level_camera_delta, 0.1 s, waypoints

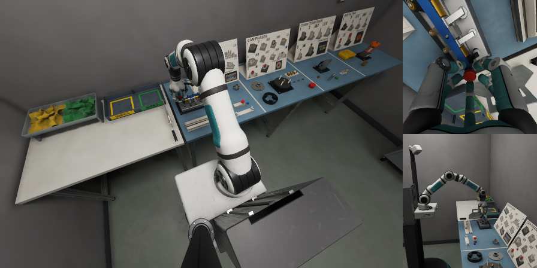R -148 673 679, 0 100 0, -87 0 -50, 36, tips 0 -26 147, 25 -8 146, 16 21 146, -15 21 146, -24 -8 147. Base. Camera 783, 0 87 50, 100 0 0

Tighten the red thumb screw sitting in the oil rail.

R500499500500401500498t500503500i499500500m499499501r501499501l502501500 B500500500
